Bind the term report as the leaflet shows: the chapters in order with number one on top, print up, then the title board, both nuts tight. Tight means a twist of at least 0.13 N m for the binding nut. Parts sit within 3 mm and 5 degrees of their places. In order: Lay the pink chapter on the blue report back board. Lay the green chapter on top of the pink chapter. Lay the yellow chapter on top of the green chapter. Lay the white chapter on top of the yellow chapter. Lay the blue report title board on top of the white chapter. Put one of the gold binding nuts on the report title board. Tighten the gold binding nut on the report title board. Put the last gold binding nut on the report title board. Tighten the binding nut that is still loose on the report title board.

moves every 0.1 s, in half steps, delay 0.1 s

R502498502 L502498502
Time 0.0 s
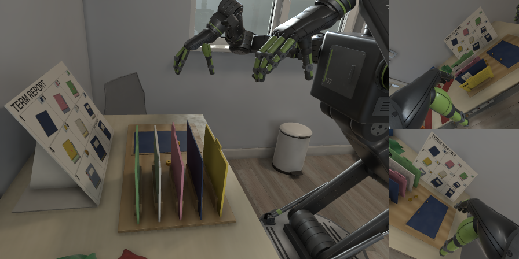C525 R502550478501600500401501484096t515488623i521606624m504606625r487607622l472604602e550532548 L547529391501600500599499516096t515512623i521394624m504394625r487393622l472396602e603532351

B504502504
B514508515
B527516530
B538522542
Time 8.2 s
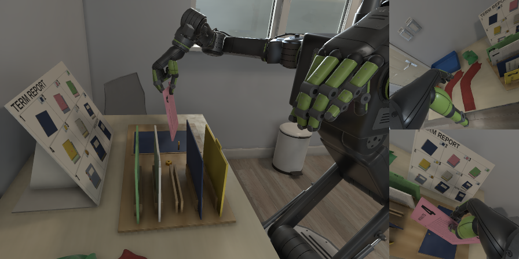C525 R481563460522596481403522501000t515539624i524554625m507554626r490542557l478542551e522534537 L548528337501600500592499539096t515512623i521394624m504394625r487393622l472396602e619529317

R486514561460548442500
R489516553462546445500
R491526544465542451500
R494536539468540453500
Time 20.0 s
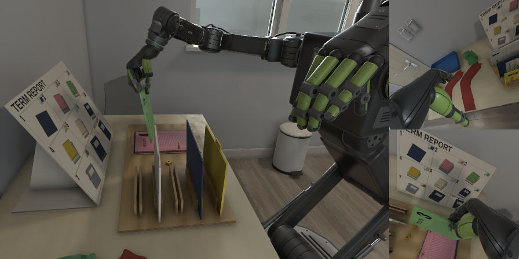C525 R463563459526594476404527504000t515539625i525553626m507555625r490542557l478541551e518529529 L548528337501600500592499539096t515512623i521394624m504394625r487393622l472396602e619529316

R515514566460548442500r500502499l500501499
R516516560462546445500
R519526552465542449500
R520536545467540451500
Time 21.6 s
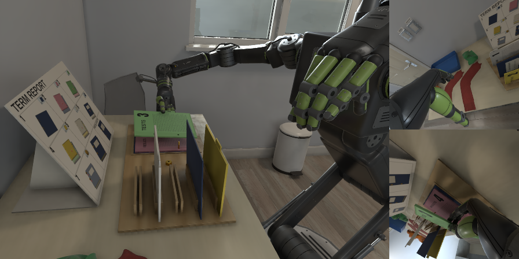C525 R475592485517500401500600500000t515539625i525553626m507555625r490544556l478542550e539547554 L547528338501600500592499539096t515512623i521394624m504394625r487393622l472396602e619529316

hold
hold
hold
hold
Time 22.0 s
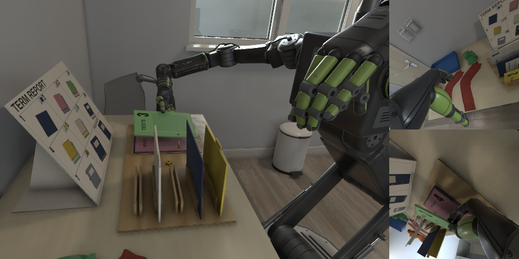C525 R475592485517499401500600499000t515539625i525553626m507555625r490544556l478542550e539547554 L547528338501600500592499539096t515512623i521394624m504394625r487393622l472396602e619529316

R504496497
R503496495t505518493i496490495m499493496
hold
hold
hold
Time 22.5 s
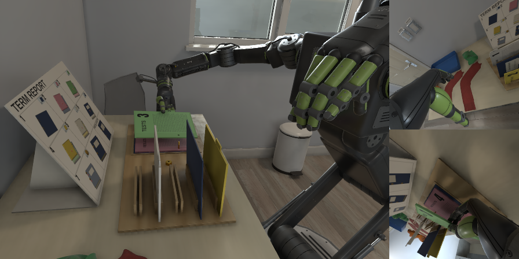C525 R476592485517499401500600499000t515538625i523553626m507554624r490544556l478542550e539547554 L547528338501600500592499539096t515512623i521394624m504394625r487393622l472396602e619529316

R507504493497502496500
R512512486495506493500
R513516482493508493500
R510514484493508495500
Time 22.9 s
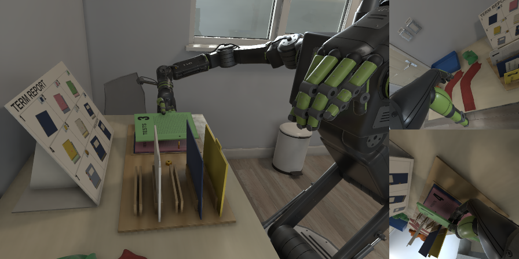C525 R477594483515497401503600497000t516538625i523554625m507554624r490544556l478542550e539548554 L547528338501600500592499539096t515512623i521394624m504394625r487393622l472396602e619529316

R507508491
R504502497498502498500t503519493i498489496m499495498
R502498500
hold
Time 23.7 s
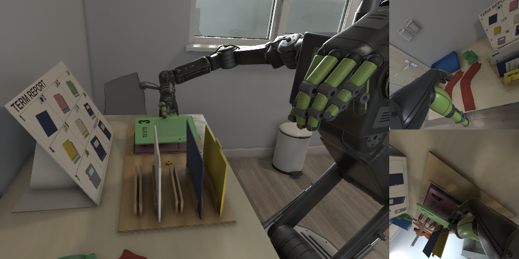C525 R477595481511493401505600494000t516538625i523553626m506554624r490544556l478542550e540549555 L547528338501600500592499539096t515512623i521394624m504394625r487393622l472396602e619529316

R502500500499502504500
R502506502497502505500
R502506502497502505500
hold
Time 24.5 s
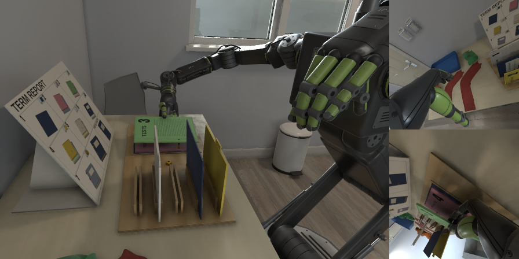C525 R477596481510492401502600492000t515538625i523553626m506554624r490544556l478542550e541549556 L547528338501600500592499539096t515512623i521394624m504394625r487393622l472396602e619529317

R504498499
R504502499
R504506501
R502508500
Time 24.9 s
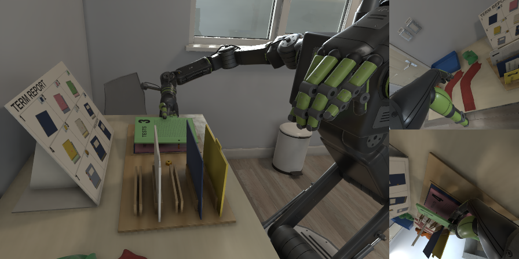C525 R478597481510492401502600492000t515538625i523553626m506554624r490544556l478542550e541549556 L547528338501600500592499539096t515512623i521394624m504394625r487393622l472396602e619529317

R502506500502500502500
R502504498506500501500
hold
R502498500502500502500
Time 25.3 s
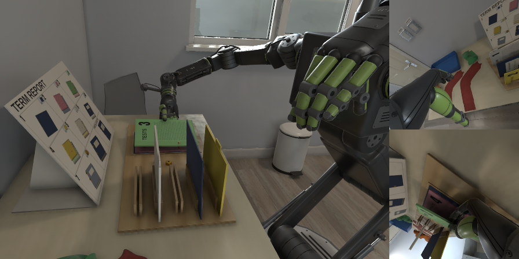C525 R478599481510495401501600495000t515538625i523553626m506554624r490544556l478542550e541549555 L547528338501600500592499539096t515512623i521394624m504394625r487393622l472396602e619529317

hold
Rt501519493i498490496m500495498
R502498500502500500500t501514495i499492497m500496498
R502496500519496503500t500505498i500497499m500499499
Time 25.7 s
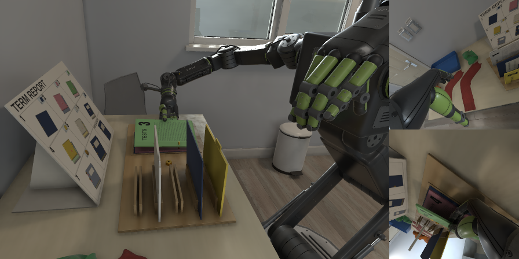C525 R478599481510496401501600496001t515538625i523553626m506554625r490544556l478542550e541549555 L547528338501600500592499539096t515512623i521394624m504394625r487393622l472396602e619529316

R502492500536492506500t500499500i500501500m500501500
R500490502552490507500t500497500i499504500m500503500
R500494502564490509500t500495500i499505500m500505500
R498500502565494511500t500493500i500510500m500508500r500498504l501498504
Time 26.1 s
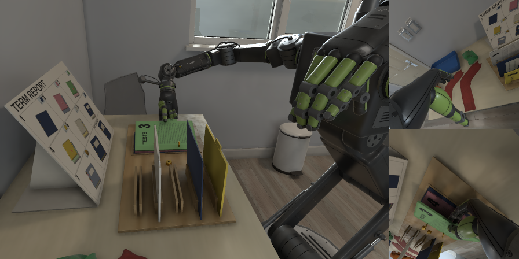C525 R478599482516526405496597526006t515536625i524556626m507557625r490544556l478542550e539546555 L547528338501600500592499539096t515512623i521394624m504394625r487393622l472396602e619529316

R500506502559500510500t500495499i500508499r500499503l500499503
R501510506552500509500t500498500i500506499r500498507l501498506
R500510510546500508500t500498500i500502500m500503501r500499504l500499503
R497504519536500508500i500499500r500500504
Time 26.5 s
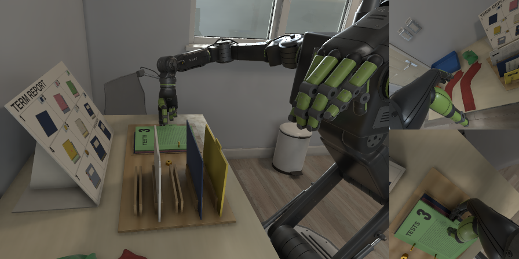C525 R477603484514564424489577563020t515530625i523565625m507565625r490541561l478540555e534543551 L547528338501600500592499539096t515512623i521394624m504394625r487393622l472396602e619529317

R497498529527500506500m499502500r500500502l500500502e491490493
R497496531519500503500r500500502e493488497
R497494529514500502500m500498500r500500502
R498482527511500502500r500500502l501500502
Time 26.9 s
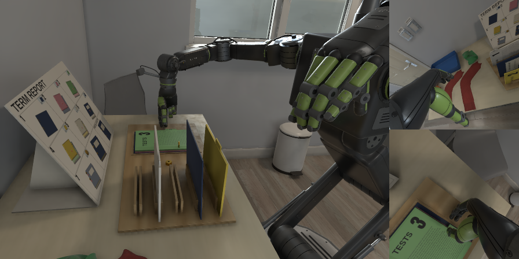C525 R476603490511577438487563576021t515529625i523564625m506567625r490541564l478539558e532541549 L548528338501600500592499539096t515512623i521394624m504394625r487393622l472396602e619529317

R498464523509498503500r500499501
R503444506511490506500r500499501
R508430485512478510500
R516420463513464514500
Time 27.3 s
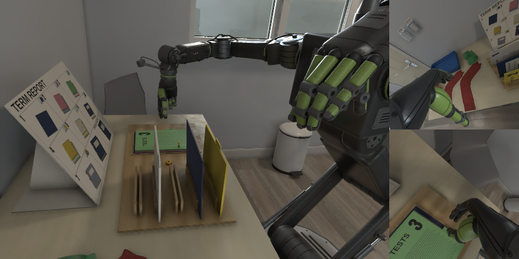C525 R476595493511583445480556580020t515529625i523564625m506565626r490540566l479539559e533539550 L547528338501600500592499539096t515512623i521394624m504394625r487393622l472396602e619529317

R520414450513450518500
R524416439514442520500
R529422432514440520500
R535430421516436524500
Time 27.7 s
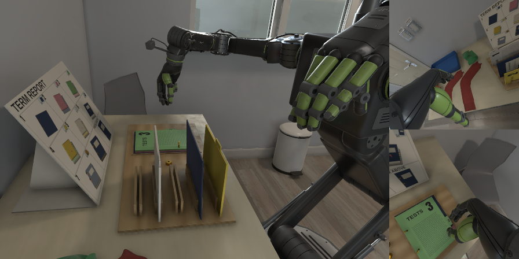C525 R480577482518589459444544571020t515529625i523564625m506565626r490540566l479539560e529535547 L548528337501600500592499539096t515512623i521394624m504394625r487393622l472396602e619529317

R543436408516432526500
R555442391519428527500e459472440 Le500502500
R565446378519424529500
R566460375518434525500
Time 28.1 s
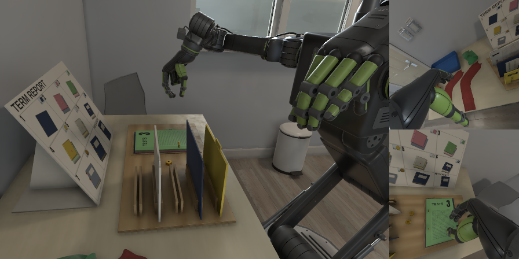C525 R490564461515597481409521535020t515529625i523564625m506565626r490540566l479539560e522530537 L548528337501600500592499539096t515512623i521394624m504394625r487393622l472396602e619529317

R563474378515446520500e461464401
R558486385511460514500e471456399
R556494389506470509500e480456396
R552498390503478508500e488458393
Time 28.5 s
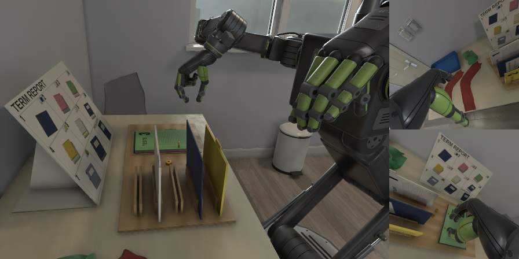C525 R502560435506600496400506500020t515529625i523564625m506565626r490540566l479539560e513522516 L548528337501600500592499539096t515512623i521394624m504394625r487393622l472396602e618530317

R550502390503482508500e495472385
R547502397503484506500e502484390
R543504408503486504500
R534504423501490504500
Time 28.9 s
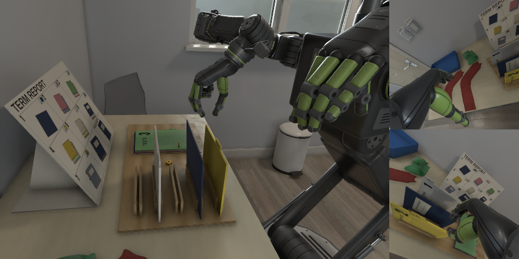C525 R512560412502600500401502486020t515529625i523564625m506565626r490540566l479539560e512515491 L548529337501600500592499539096t515512623i521394624m504394625r487393622l472396602e618530317

R523506443
R512514465498498502500
R507520481
R503514493
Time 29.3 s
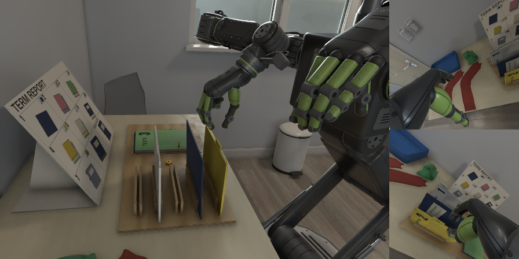C525 R517563400499600500401500483020t515529625i523564625m506565626r490540566l479539560e514515477 L548529337501600500592499539096t515512623i521394624m504394625r487393622l472396602e618529317

hold
hold
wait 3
R499498504
R499498506
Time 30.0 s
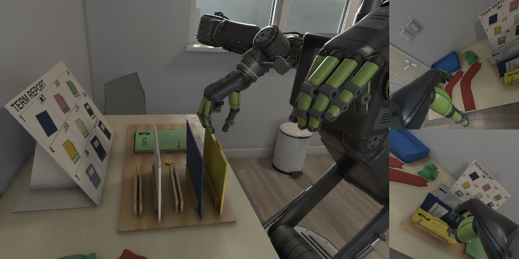C525 R517564400499600500401499483020t515529625i523564625m506565626r490540566l479539560e514516476 L548529337501600500592499539096t515512623i521394624m504394625r487393622l472396602e618529317

hold
hold
hold
R500510502
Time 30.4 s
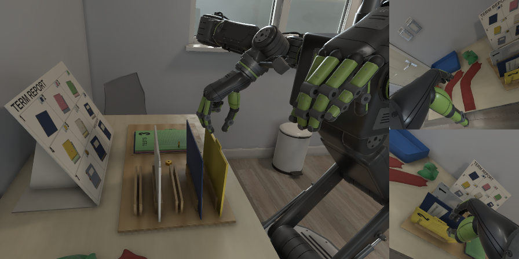C525 R516565400499600500401499483020t515529625i523564625m506565626r490540566l479539560e514516476 L548529337501600500592499539096t515512623i521394624m504394625r487393622l472396602e618529317

R500522502
R501538504
R501546504
R501546504
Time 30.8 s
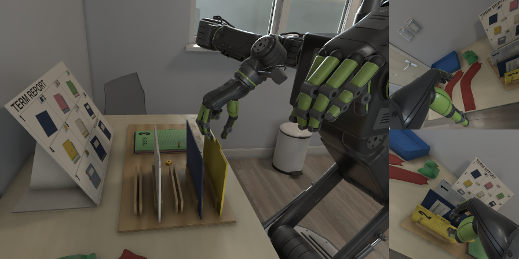C525 R516571400500600500401500483020t515529625i523564625m506565626r490540566l479539560e514519476 L548529337501600500592499539096t515512623i521394624m504394625r487393622l472396602e618529317

R500538502t500506500i500496500m500494500
R500520502
Ri500496500m500494499
Rt500505499i500496500m500494499
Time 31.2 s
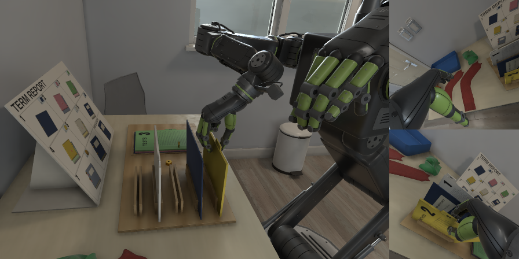C525 R516578400499600500401499483011t515534625i523561625m506560626r490540566l479539560e513523476 L548529337501600500592499539096t515512623i521394624m504394625r487393622l472396602e618529317

Rt500505500i500496500m500495500
Ri500495500m500495500
Rt499500500i500495500m500499500
Rt500499499i500495500m500500499
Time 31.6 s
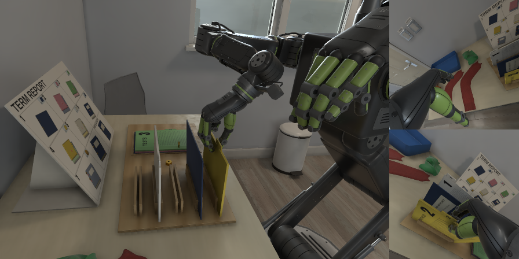C525 R516578400499600500401499483003t515537625i524556625m507555626r490540566l479539560e513523476 L548528337501600500592499539096t515512623i521394624m504394625r487393622l472396602e618529317

R500496502t500503499i500497500m500498499
R501480504t501510497i499498498m500496498r500500499l500500499
R501460506t502517495i499496497m499493497r500500497l500500497
R501444508t502519493i498493496m499492496
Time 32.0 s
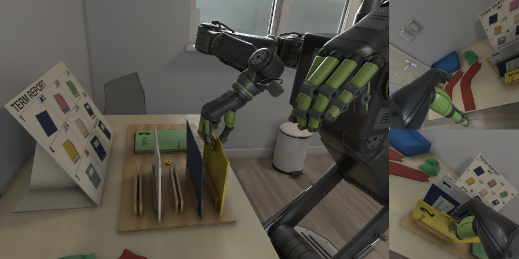C525 R516575400499600500401499483001t515538624i524554625m507554625r490540566l479539559e513522476 L548529337501600500592499539096t515512623i521394624m504394625r487393622l472396602e618529317

R500442514t502517494r500500497l501500497
R495454533m499491496r500500497l501501498
R491470556r500500497l501501498
R482480588r500500497l500500498
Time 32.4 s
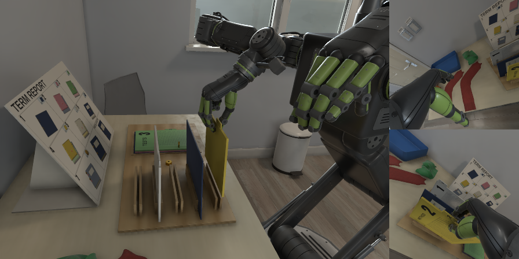C525 R515565405499600500401499483000t515539624i523555625m506554625r490540561l479540555e513516480 L548529337501600500592499539096t515512623i521394624m504394625r487393622l472396602e618529317

R477484615
R474486634r500501497l500500498
R473488640
R476490632
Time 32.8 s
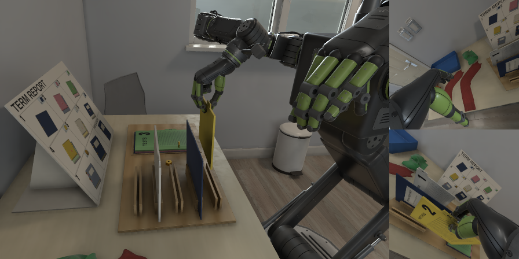C525 R510562430499600499401499483000t515539624i523555625m506554625r490541558l479540553e512516505 L548528337501600500592499539096t515512623i521394624m504394625r487393622l472396602e618529317

R477494615502502498500t501516494r499501498l500501499
R474496598496508490500
R469500582486516480500
R462504577478528465500r500502499l500501499
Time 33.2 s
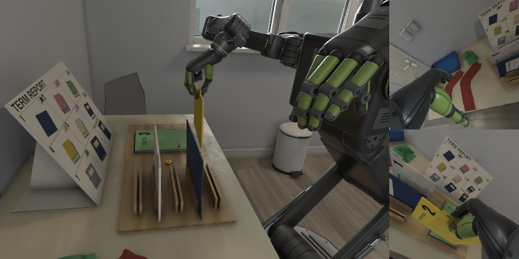C525 R505561454504600497401504487000t515539624i523555625m506554625r490542556l478541552e520519533 L548528337501600500592499539096t515512623i521394624m504394625r487393622l472396602e618530317

R456508574470538452500
R455510568462546445500
R454512565458552442500
R457514556460550444500
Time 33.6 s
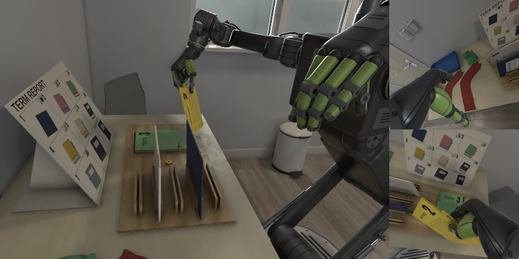C525 R497563468534588467409539511000t515539624i523555625m506554625r490543556l478542551e532526550 L547528337501600500592499539096t515512623i521394624m504394625r487393622l472396602e618530317

R461518547463546447500
R464528541465542451500
R468536538466540453500
R469550534466540453500
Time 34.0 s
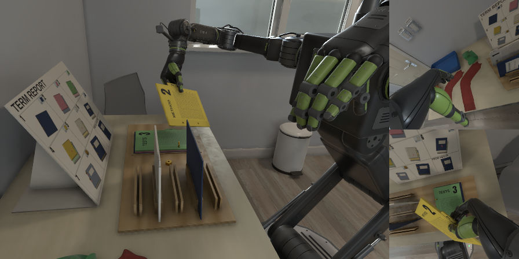C525 R488568477545557432438575522000t515539624i523555625m505553625r490543556l478542551e538530556 L547528338501600500592499539096t515512623i521394624m504394625r487393622l472396602e618530317

R469562532466542453500
R468568528468540453500
R472568525470538456500
R477566520471534460500
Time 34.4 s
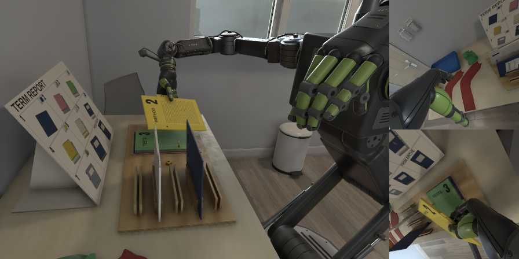C525 R481580483535522409474596514000t515539624i523554625m505553625r490543556l478542551e539535557 L547528338501600500592499539096t515512623i521394624m504394625r487393622l472396602e618530317

R480558515476530467500
R487542508484522476500e490516489
R493526505489514484500e488510490
R498510502
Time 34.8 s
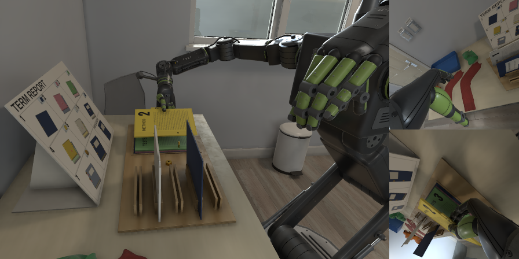C525 R476591485519501402498600501000t515538624i523554625m505553625r490543556l478542551e538540555 L547528338501600500592499539096t515512623i521394624m504394625r487393622l472396602e618529317

R502502500498502498500
hold
hold
hold
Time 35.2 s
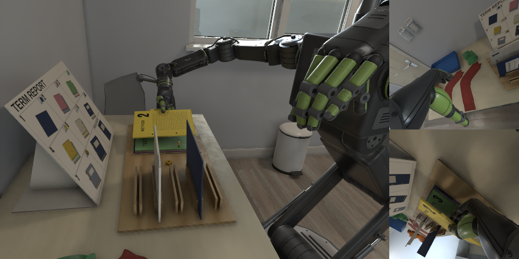C525 R476592486517499401500600499000t515538624i523554625m505553625r490543556l478542551e537541554 L548528338501600500592499539096t515512623i521394624m504394625r487393622l472396602e618530317

hold
Rt500517494i499493498m500492496
R504496497
hold
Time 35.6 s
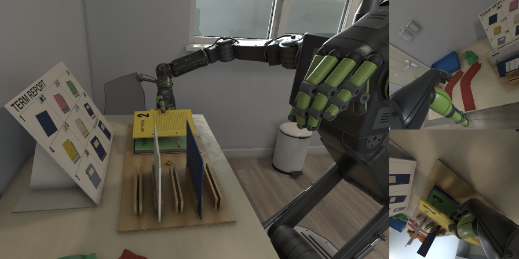C525 R476592485517499401500600499000t515538625i524554625m506553625r490543556l478542551e537541554 L547528338501600500592499539096t515512623i521394624m504394625r487393622l472396602e618530317

hold
hold
R504506487496498501500
R508514476492496501500
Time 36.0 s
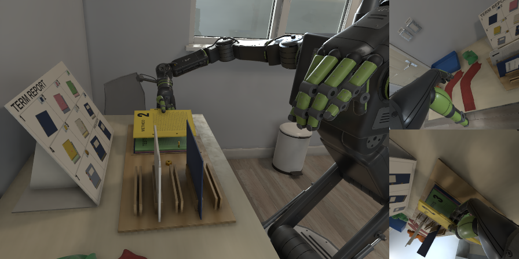C525 R476592485517499401500600499000t515538625i524554625m506553625r490543556l478542551e537541554 L547528338501600500592499539096t515512623i521394624m504394625r487393622l472396602e618530317

R509518472490496502500
R508516474490498504500
R506510485
R503500495498500500500
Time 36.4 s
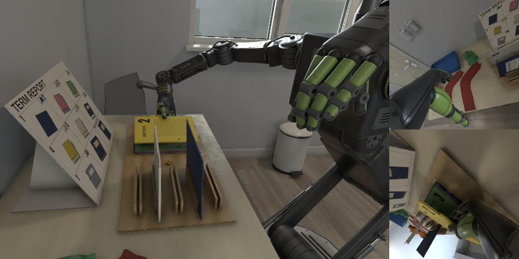C525 R477596479519493402498600493001t515538625i524554625m506553625r490543556l478542551e535544552 L547528338501600500592499539096t515512623i521394624m504394625r487393622l472396602e618530317

hold
hold
R502498502
R500500502
R500504502
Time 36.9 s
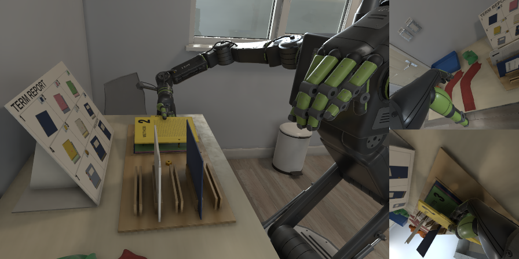C525 R477596479519493402498600492001t515538625i524554625m506553625r490543556l478542551e535544552 L547528338501600500592499539096t515512623i521394624m504394625r487393622l472396602e618530317

R502506500
R504504497506500501500
R504502497512500502500
hold
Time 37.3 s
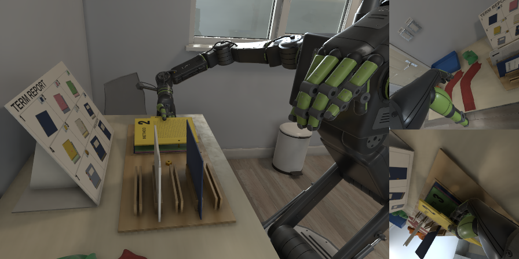C525 R477597479520496402498600495000t515537625i524553625m506552625r490543556l478542551e535544552 L548528338501600500592499539096t515512623i521394624m504394625r487393622l472396602e618530317

hold
hold
hold
R502502502
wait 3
R503498504504500499500
R503494504506500501500
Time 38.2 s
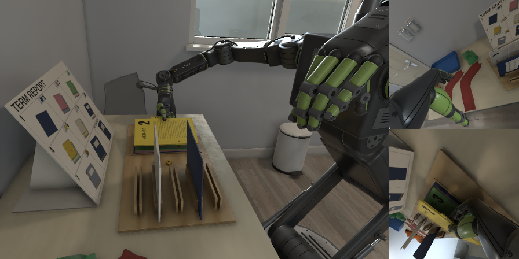C525 R477598479519498402497600498000t515537625i524553625m506552625r490543556l478542551e535544552 L548528338501600500592499539096t515512623i521394624m504394625r487393622l472396602e618530317

R502492502504500501500
R502492502504500501500
hold
hold
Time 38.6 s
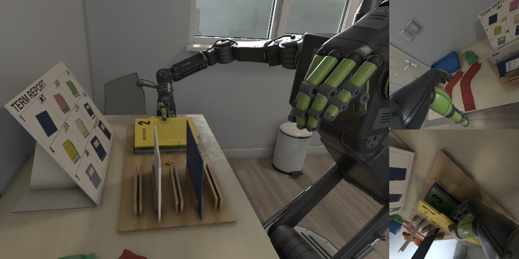C525 R477597479520503402497600502000t515538625i524554625m506553625r490543556l478542551e536542553 L547528338501600500592499539096t515512623i521394624m504394625r487393622l472396602e618530317

hold
R502496502514502502500t500514495i499495498m500494497
R502494502531504503500t500505499i500498500m500498499
R502492502543504505500t500499500i500501500m500501500
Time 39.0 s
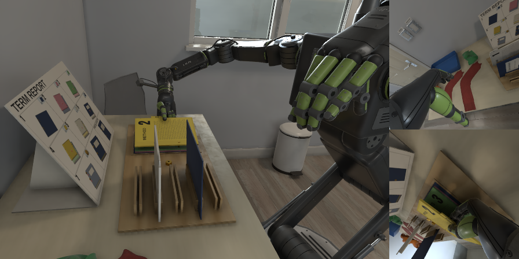C525 R477597480519507402497600507000t515538625i524554625m506553625r490543556l478542551e536541553 L547528338501600500592499539096t515512623i521394624m504394625r487393622l472396602e618530317

R503496504554504507500t500497500i500503500m500503500
R501502504558502508500t500495500i500505500m500504500
R500508502554500509500t500493500i500508500m500508500r500498504l500498504
R501512504550500510500t500496500m499508500r500499503l500499503
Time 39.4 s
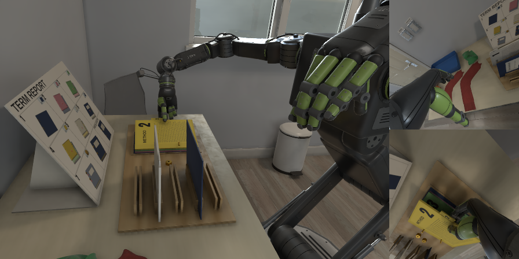C525 R477599481516543411493590543007t515535625i524557625m507557625r490543556l478542551e535536553 L548528338501600500592499539096t515512623i521394624m504394625r487393622l472396602e618530317

R499510508546500508500t500497499m499507499r500498507l501498506e476484476
R497504521538502508500i500503500r500499504l500500503e483482483
R495498529527502506500m500501500r500500504l500500503
R497498531519500503500t500499500i499501500m501499501r500500502l500500502
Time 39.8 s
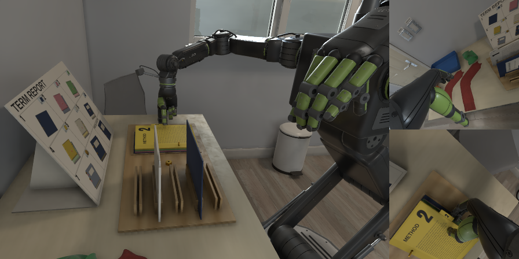C525 R476602484512572431488570570020t515530624i524564626m506566625r490541562l478540556e530533549 L547529337501600500592499539096t515512623i521394624m504394625r487393622l472396602e618530317

R499496529514498502500r500500502
R498484527512500502500i500499500
R498470523511498502500r500500502l501500501
R499452504509490507500r500499501
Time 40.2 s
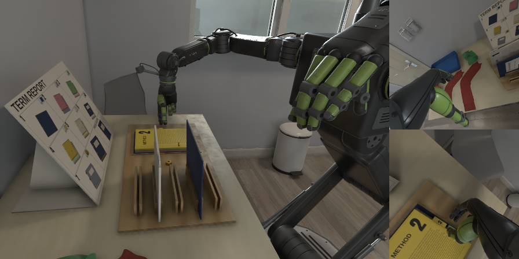C525 R475601491510580440486561578021t515529624i523565626m507565626r490541565l478540558e531532549 L548528338501600500592499539096t515512623i521394624m504394625r487393622l472396602e618530317

R502436486510478511500r500499501
R504422465513464514500
R504414451513450518500
R504416442514444520500
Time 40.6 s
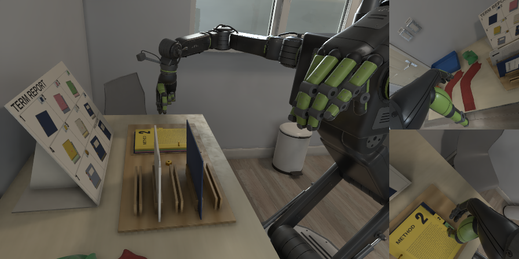C525 R475588489513585449469553579020t515529624i524564626m507565626r490540566l479540559e530528548 L548528338501600500592499539096t515512623i521394624m504394625r487393622l472396602e618530317

R507422434514440522500
R507428420516434524500e472466456
R508434401518430525500e468460444
R509442383519428527500
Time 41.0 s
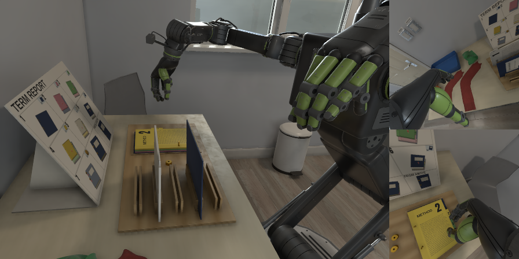C525 R476572475519592466429537561020t515529624i524564625m507565626r490540566l479540559e525522541 L548528338501600500592499539096t515512623i521394624m504394625r487393622l472396602e618530317

R510448368519426529500
R510458366516434526500
R510470368514446522500
R511486374511460516500
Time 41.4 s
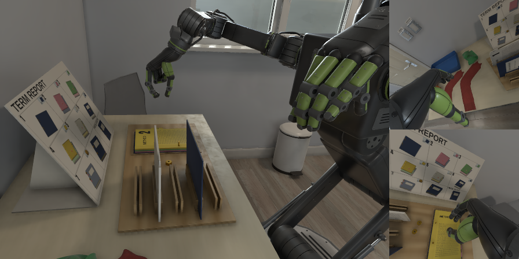C525 R477561448512599489403514518020t515529624i524564625m507565626r490540566l479540559e517514524 L548528337501600500592499539096t515512623i521394624m504394625r487393622l472396602e618530317

R512496378506472511500
R511500383503478508500
R511500383503480508500e496490393
R510502391503484508500
